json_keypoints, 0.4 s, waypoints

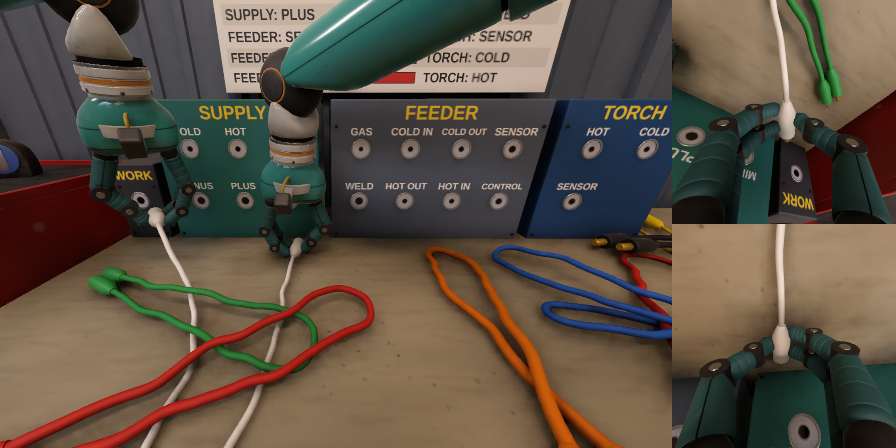R 571 70 18, 18 8 -98, -4 100 7, 12, tips 0 -18 144, 12 12 146, -12 11 146. L 526 246 91, 17 11 -98, -53 85 1, 12, tips 0 18 145, 12 -12 146, -12 -10 146. Base. Head 0 23. Camera 200 0 212, 92 0 -39, 0 -100 0
{"right": {"points": [549.9, 60.1, 135.4, 571.6, 53.6, 16.4, 570.3, 85.7, 18.8], "thumb": [0.0, -18.2, 144.2], "index": [11.5, 11.7, 145.9], "middle": [-11.5, 10.5, 146.0]}, "left": {"points": [505.7, 232.8, 208.3, 517.4, 259.8, 90.9, 534.5, 232.6, 90.7], "thumb": [0.0, 18.1, 144.6], "index": [11.5, -11.8, 146.2], "middle": [-11.5, -10.3, 146.2]}, "base": [0.0, 0.0, 0.000], "head": [0.001, 0.398]}

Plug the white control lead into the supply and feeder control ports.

{"right": {"points": [545.2, 59.0, 151.4, 566.3, 58.6, 32.9, 565.5, 78.6, 34.4], "thumb": [0.0, 13.9, 126.0], "index": [11.5, -12.6, 133.6], "middle": [-11.5, -13.6, 132.7]}, "left": {"points": [506.4, 232.6, 209.2, 520.9, 254.5, 91.7, 531.5, 237.6, 91.5], "thumb": [0.0, -13.5, 126.9], "index": [11.5, 12.1, 134.2], "middle": [-11.5, 17.6, 130.4]}, "base": [0.6, -0.3, 0.000]}
